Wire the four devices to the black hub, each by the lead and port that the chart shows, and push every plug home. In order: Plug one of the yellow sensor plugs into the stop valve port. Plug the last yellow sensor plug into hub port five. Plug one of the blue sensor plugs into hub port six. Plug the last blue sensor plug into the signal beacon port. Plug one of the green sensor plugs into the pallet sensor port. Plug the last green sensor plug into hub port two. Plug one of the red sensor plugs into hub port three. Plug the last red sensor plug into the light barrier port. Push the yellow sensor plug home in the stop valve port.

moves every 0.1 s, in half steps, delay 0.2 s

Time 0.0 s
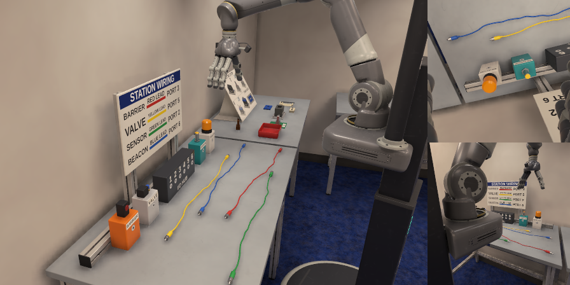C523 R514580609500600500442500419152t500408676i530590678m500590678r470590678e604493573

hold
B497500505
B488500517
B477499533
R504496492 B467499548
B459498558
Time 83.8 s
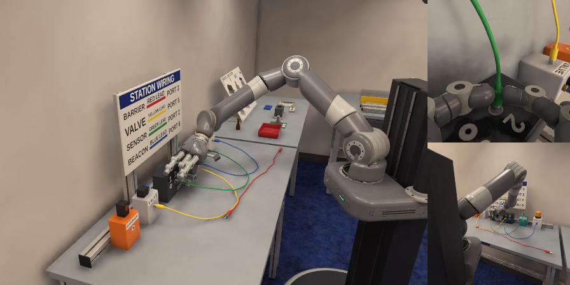C523 R470661526464566434479425437005t500483657i530598675m500512659r470594676e580565580

Rt500511494m500483490
R498498501t500504498m500494497
Rt500499500m500501500
Rt500498500m500502500
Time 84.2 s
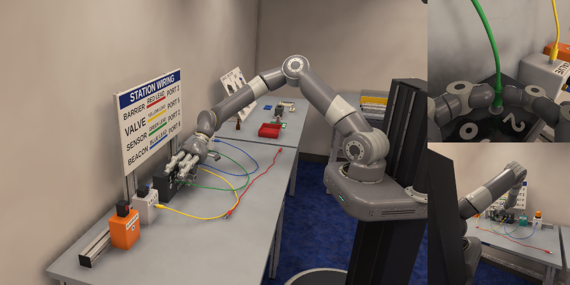C523 R470660527464566434480426436005t500483657i530598675m500512659r470594676e580565580

Rt500496500m500503500
Rt500495500m500504500
Rt500492500i500513492m500509500r500514493
R500500500t500495500i500519487r500517491
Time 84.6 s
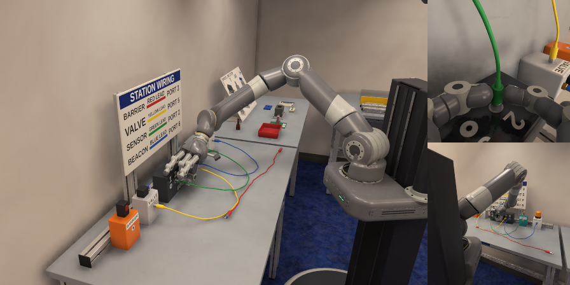C523 R470660527464566434480426436011t500481657i530598675m500515660r470594676e580565580

Rt500497501i500520487r500521488
Ri500515489r500515490
R501496502i500509493r500512491
R512482511i500504496r500509493
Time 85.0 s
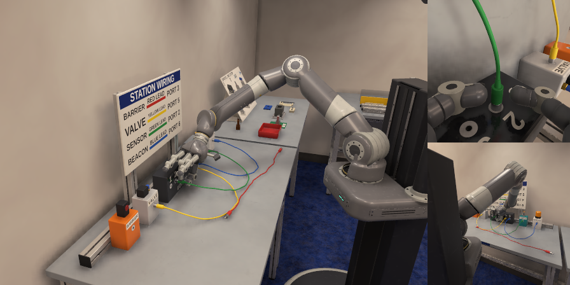C523 R470660527464566434480426436025t500475658i530620661m500523660r470615664e580565580

R527464519i500505496r500506495
R536448515
R539442509502502499500
R557454528506512495500r500503497
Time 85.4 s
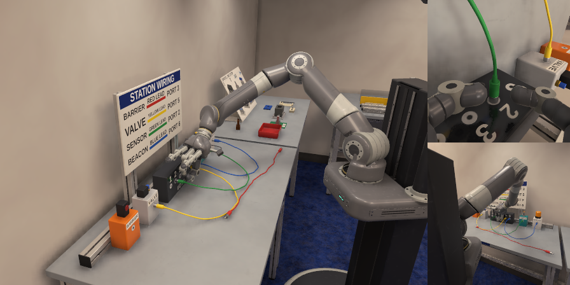C523 R475653530464566434480426436025t500475658i530622660m500523660r470623659e586560580

R579468554512524493500i500502498r500504497
R587484573515530493500t500503499i500501499m500496499r500503497
R584498579515530490500t500501500i500502498m500499500r500503497
R581508581515532487500t500503498i500501499m500495498r500499500
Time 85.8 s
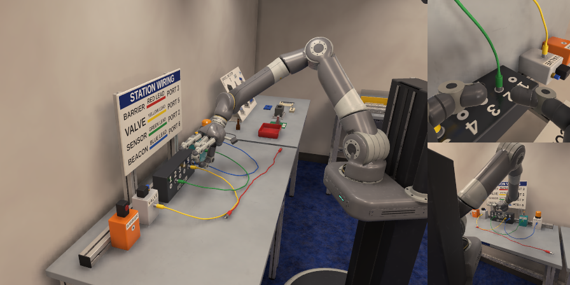C523 R491646541457573447466432435024t500475658i530622659m500523660r470623658e604543573

R582508583515532487500t500500501i500504497m500500501r500501499
R582506583515532487500t500500501
R581506584514532486500t500499501i500503497m500502501
R582506583513532484500i500501499
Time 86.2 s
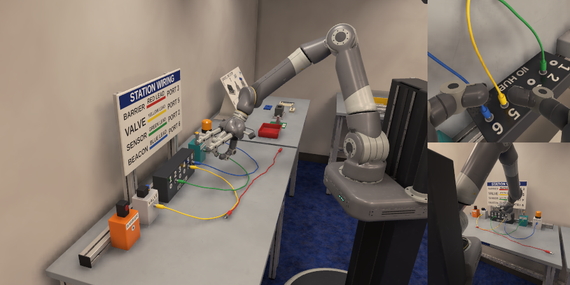C523 R509647559452582467445443439021t500476658i530624658m500521660r470624657e617532560

R584506581512534483500
R582506583512534483500
R582506585510532481500
R585504586510532481500
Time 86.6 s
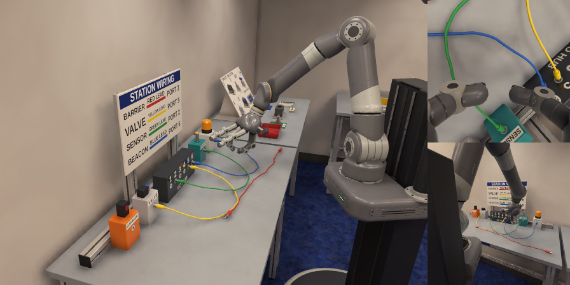C523 R525649576455588484427454450022t500476658i530625657m500522660r470625657e622527550

R583502584507534481500
R584504581506534479500
R583506584506532479500
R582506585506532479500
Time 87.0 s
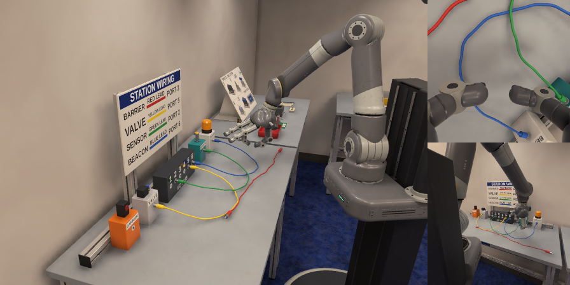C523 R546650597467594501409469471023t500476658i530625657m500522660r470625657e624524541

R583504587503534479500
R583506587502534477500
R580506587500532479500
R574514576500530482500
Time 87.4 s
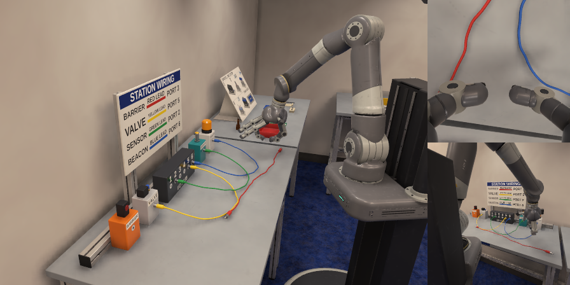C523 R565651616483598509402483495023t500476658i530625657m500522660r470625657e624525545

R565522565502526483500
R544536547500518487500
R524548529501510492500
R510544515501504494500e494518534
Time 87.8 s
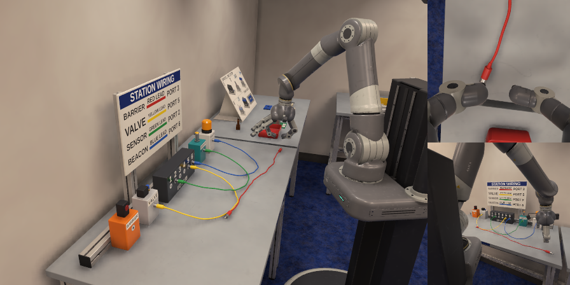C523 R579656630496599510401494515023t500476658i530625657m500522660r470625657e622529554

R503532503e498512523
R500516500
hold
hold
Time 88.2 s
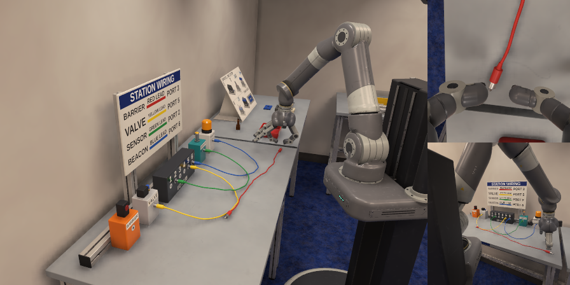C523 R581663632498599510401497516023t500476658i530625657m500522660r470625657e621531560

hold
R500526500501504502500
R501550502501506502500
R501550502500504500500
R500538500
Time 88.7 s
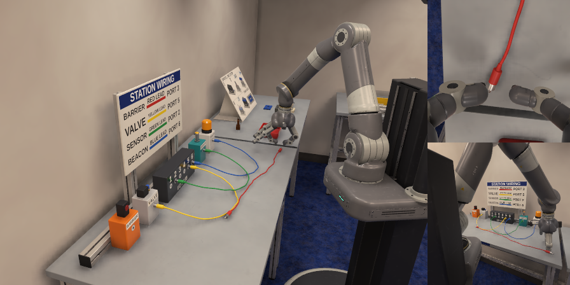C523 R581667632498599511402496518023t500476658i530625657m500522660r470625657e620533563

R499526498
R500518500
hold
Rt500503501m500496500
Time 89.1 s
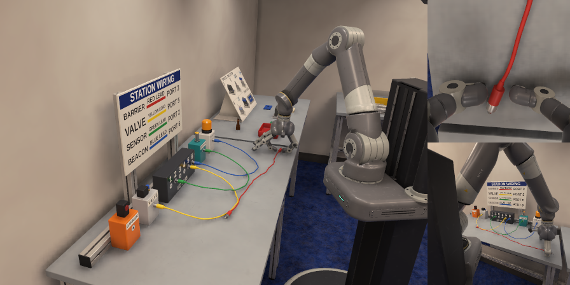C523 R581675632498599511402496520022t500476657i530625657m500522660r470625657e618535566

Rt500504501
Rm500496500
R497506500t500503501m500496500
Rm500496501
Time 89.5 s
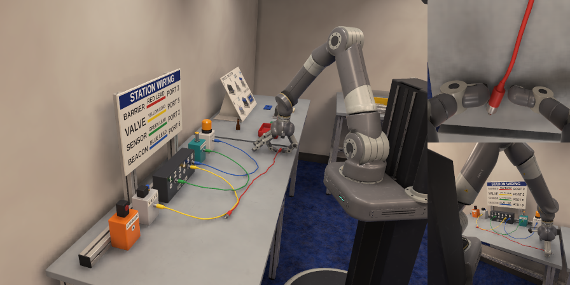C523 R581675632498599511402496520016t500479657i530625657m500519659r470625657e618535566

R499506498t500502502m500496501
Rt500498501m500500501
Rt500503498i500497503m500492496r500497503
R499506498t500509495i500493506m500484490r500493506
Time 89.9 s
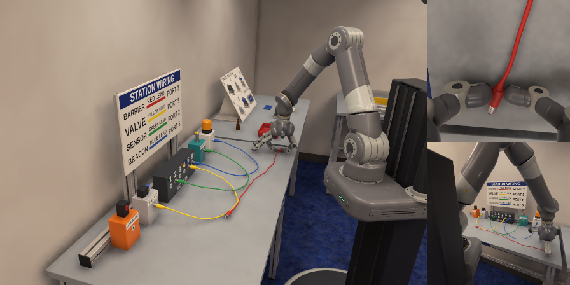C523 R581675632498599511402496519011t500481657i530625657m500515660r470625657e618535566

R499496498t500513493i500493506m500478486r500493506
R499484498i500492506r500492506
R500466500t500514493i500492506m500479488r500492506
R500454500t500515493i500492506r500492506
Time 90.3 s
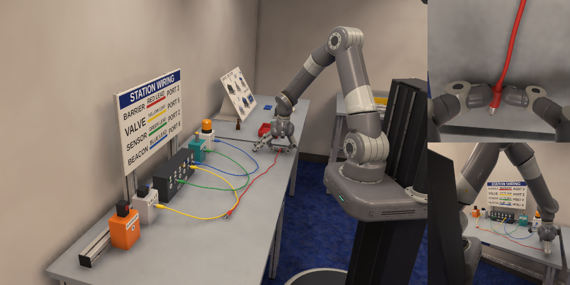C523 R580674632498599511402496519006t500482656i530619662m500512658r470619662e619535566

R500456500i500492505r500492505
R500464500t500515492i500492505m500479488r500492505
R500480500i500492505r500492505
Ri500492505m500478487r500492505
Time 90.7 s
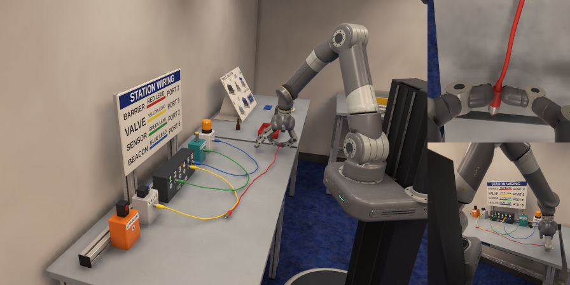C523 R580665632498599511402496519006t500483657i530609669m500512658r470609669e621532560

Ri500492504r500492504
hold
hold
Ri500496501r500496501
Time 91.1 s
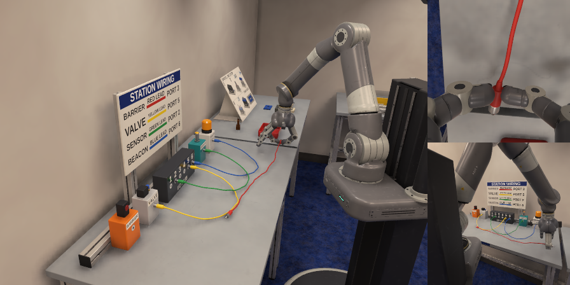C523 R580664632498599511402496519006t500483657i530599674m500512659r470599674e621531560

hold
hold
hold
hold
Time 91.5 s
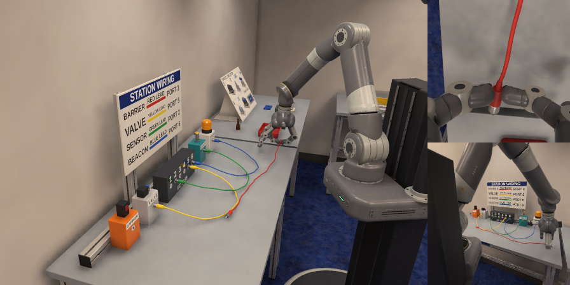C523 R580664632498599511402496519005t500483657i530595676m500512659r470595676e621531560

hold
R496472495500498500500
R487448485500494500500
R464450457501482502500
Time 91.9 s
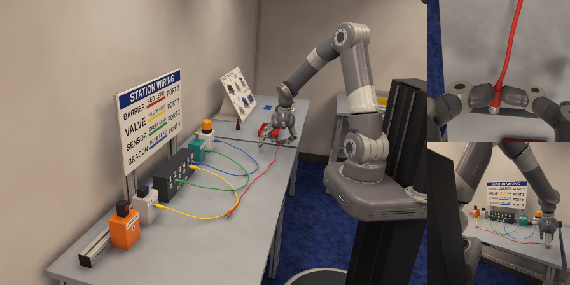C523 R580663632498599511402496519005t500483657i530594676m500512659r470594676e621531558

R439468431501468504500
R422484416499460506500
R417496413499458506500
R417502413499458506500
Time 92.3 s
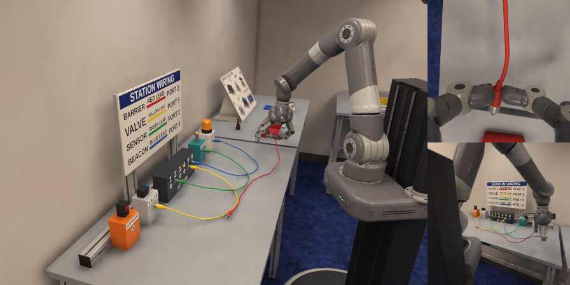C523 R570654620494599511400494502005t500483657i530594676m500512659r470594676e621527548

R416502412499458506500
R417500410498458507500e495498491
R419500409496458508500
R420500410496458508500t500515490m500479488
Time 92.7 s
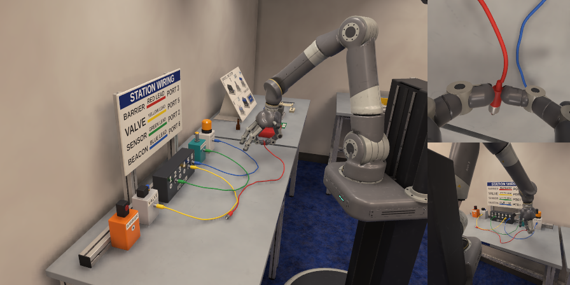C523 R552654600487599508405490469005t500483657i530594676m500512659r470594676e619525543

R417500407497458505500
R417500410497458505500
R416500412495456507500
R418502412494458505500
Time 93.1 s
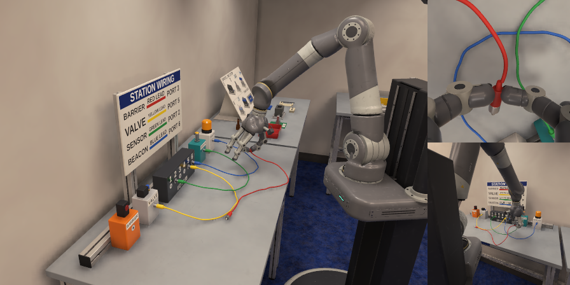C523 R534654580481598501421486441005t500483657i530594676m500512659r470594676e615526544

R418500412494458505500
R420500410495458507500
R419500409494458505500
R417500410494458505500
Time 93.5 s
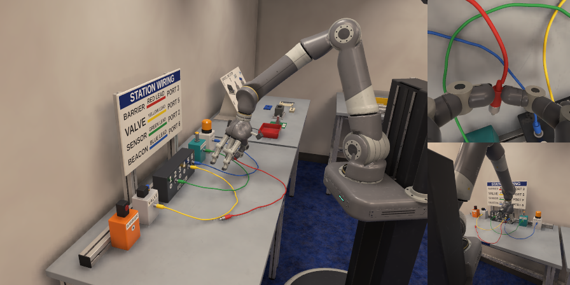C523 R515654560479597491445481419005t500483657i530594676m500512659r470594676e607530549

R415502414494460505500e437540537
R417506423495462504500
R425514438494468502500
R436526464496480501500
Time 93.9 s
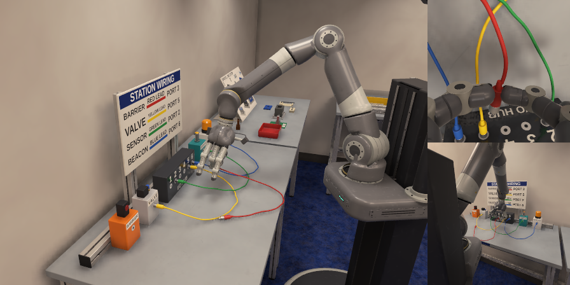C523 R497654540481596481474476406005t500483657i530594676m500512659r470594676e592539557

R448534491498492501500
R461528506500498503500
R471514509
R485504507
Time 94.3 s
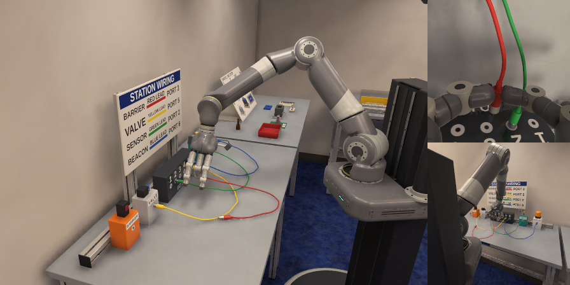C523 R484660533485596476487474404005t500483657i530594676m500512659r470594676e580548560

hold
hold
hold
R493500504
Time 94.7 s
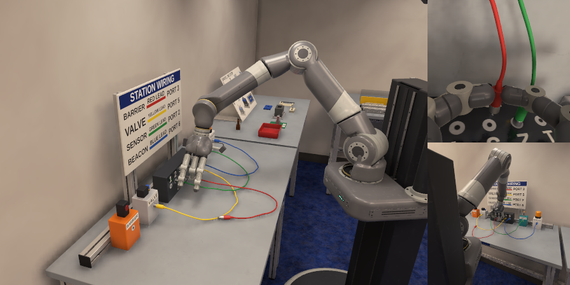C523 R481661535484596477487474404005t500483657i530594676m500512659r470594676e579549561

R482498507499502498500
R481498508
R484500506
R485500504
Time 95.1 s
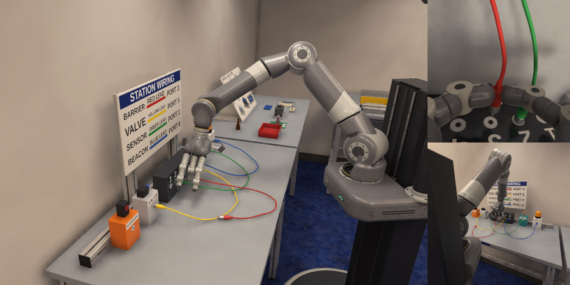C523 R479661535484596476486474404005t500483657i530594676m500512659r470594676e578550561

R487500503
R488498505
R487498506
R484498506
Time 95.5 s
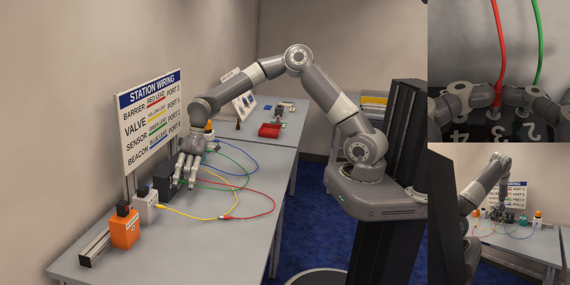C523 R476661537484596476486474405005t500484657i530594676m500512659r470594676e575553561

R481498505
R482498507
R488498505
hold
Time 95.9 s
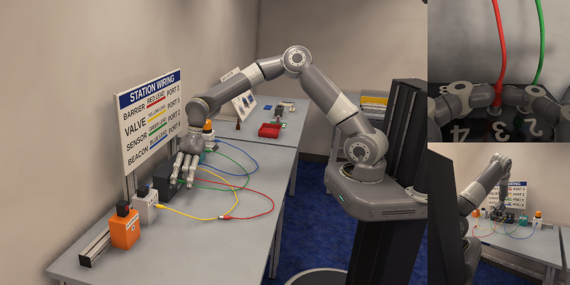C523 R474661537484596476485474405005t500484657i530594676m500512659r470594676e574554561

Rm500479489
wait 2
R497496503
R506496501
hold
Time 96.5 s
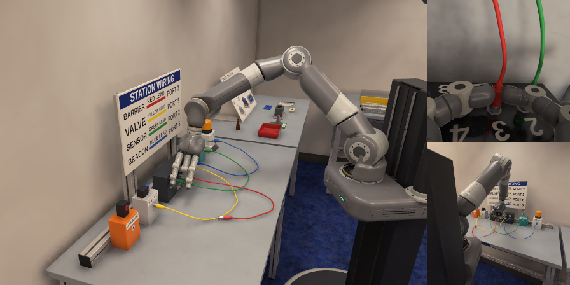C523 R474661537484596476485474405005t500483657i530594676m500512659r470594676e574554561

Rt500512492m500484491
Rt500504498m500494498
R501498502t500499500m500501500
Rt500498500m500502500
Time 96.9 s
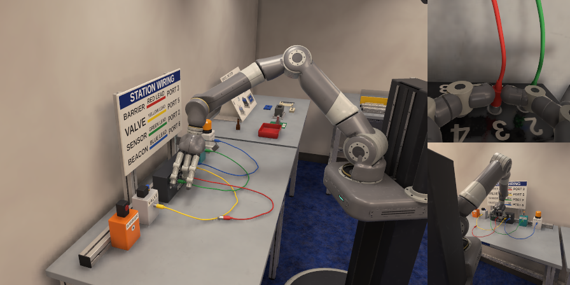C523 R474661537484596476486474405005t500483657i530594676m500512660r470594676e574553561

Rt500496499m500503499
Rt500495500m500503499
Rt500494500i500513493m500508499r500513493
Ri500517491m500506500r500517491
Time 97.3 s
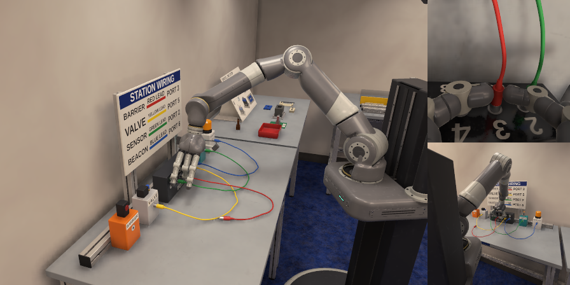C523 R474661537484596476486474405011t500481657i530594676m500515660r470594676e575553561

Ri500521488r500522488
R500496500i500515491r500515491
R508478504t500500501i500512492r500512491
R519454505i500509493r500507494
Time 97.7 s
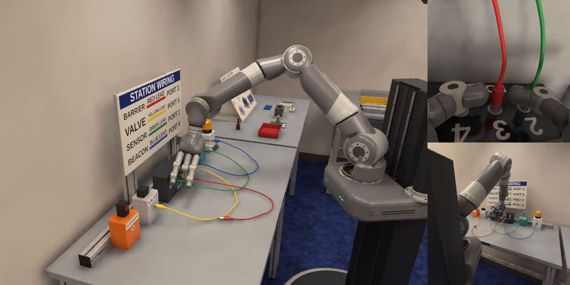C523 R474661537484596476486474405022t500476657i530613666m500521660r470614665e575553561

R536432490502498499500r500508493
R549426472i500503497r500505496
R561454439506496498500r500503497
R568490410512494495500i500501499r500501499
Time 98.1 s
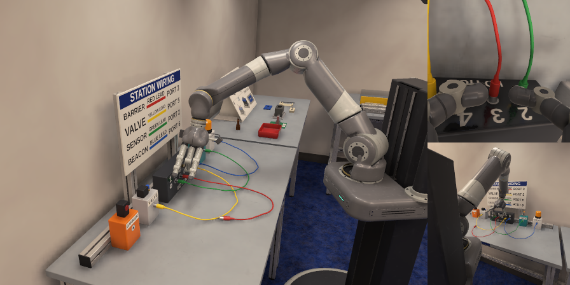C523 R480649536484596477486474404022t500476658i530624658m500521660r470623659e584544557

R569510393515494496500i500504497
R569516393515492496500
R572518396513492497500i500502498
R569520395513494497500e516478445
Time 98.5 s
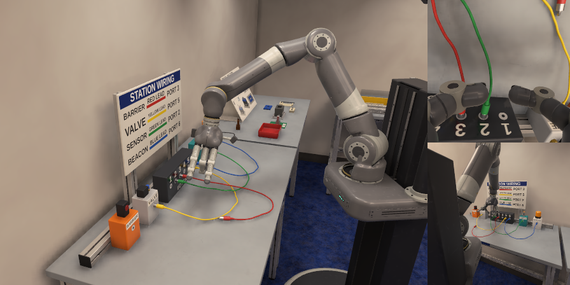C523 R495647516486598485490483402022t500476658i530624658m500521660r470625657e591534543

R564522402513494497500e509486451
R556526414512494498500e499492459
R539540441506496498500e484502474
R521554466503496497500
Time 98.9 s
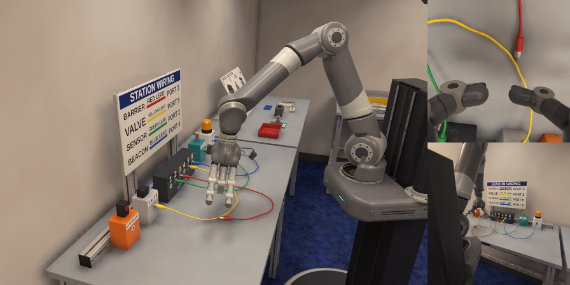C523 R510652494489599494495494400022t500476658i530625657m500521660r470625657e593530532

R507550486
R502536496
R501516502
hold
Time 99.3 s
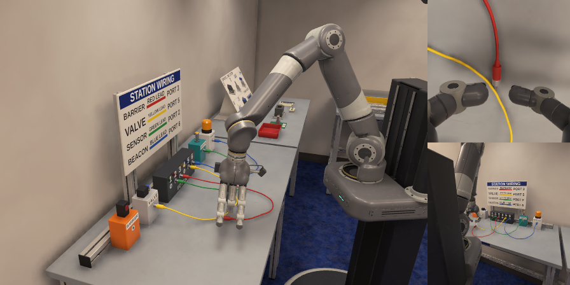C523 R514663488490599497497497400022t500476658i530625657m500521660r470625657e587533530

hold
R500500500
R500504500
R499524498
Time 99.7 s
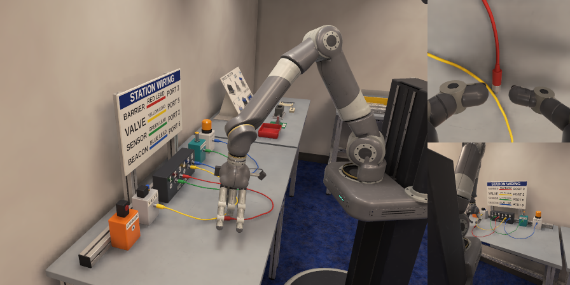C523 R514664488490599497497496400022t500476658i530625657m500521660r470625657e587533530

R497546497
R497548497500498500500
R499538498
R502524499
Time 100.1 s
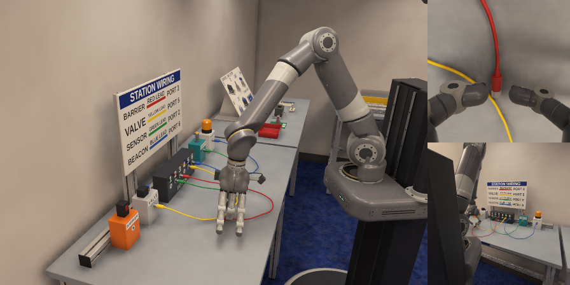C523 R514671487490599497497496400022t500476658i530625657m500521660r470625657e581536530

R500516500
R502510499
Rt500503501m500496500
hold
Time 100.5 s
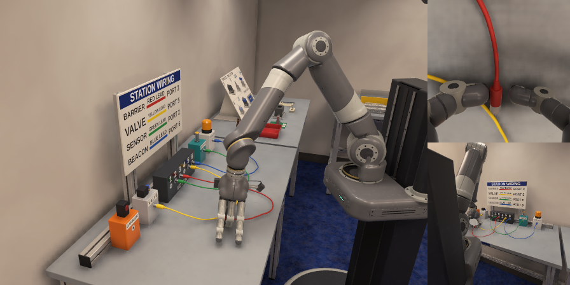C523 R514675487490599497497497400021t500477657i530625657m500521660r470625657e579538529

Rm500496501
Rt500503501m500496501
Rt500503501m500496501
Rm500496500
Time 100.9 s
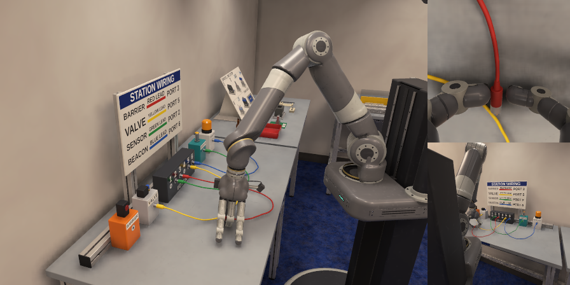C523 R514675487490599497497497400015t500479657i530625657m500518659r470625657e579538529

Rt500503501m500496500
Rt500499501m500499500
R502506499t500504498i500496503m500491495r500497502
R502498499t500510495i500493506m500482490r500494505
R502486499t500515492i500493506m500477485r500493506
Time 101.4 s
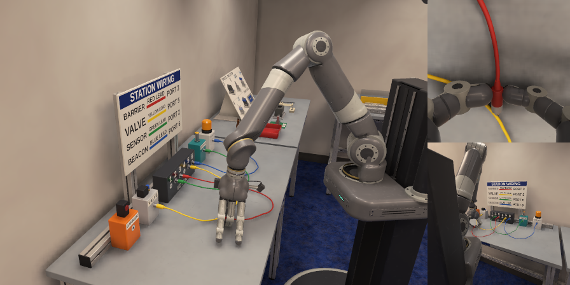C523 R514675487490599497497497400010t500481657i530625657m500514660r470625657e579538529

R502466499i500492506m500478486r500492506
R500454500i500492506m500478486r500492506
R500456500t500514493i500492506r500492506
R498464501i500492505r500492505
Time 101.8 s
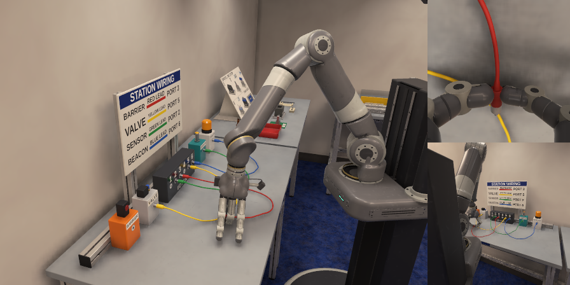C523 R514670487490599497498496400005t500483656i530616664m500511658r470616664e583535530

R498480501500500500500i500492505r500492505
Ri500492505r500492505
R500500500i500492505r500492505
Ri500492504r500492505
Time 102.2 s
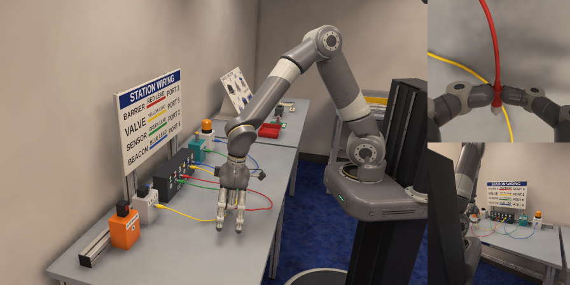C523 R514664487489599497498496400005t500483657i530606670m500512659r470607670e586533530

R499494498
R497472497
R491452492500502500500i500497501r500499500
R460454471497508500500
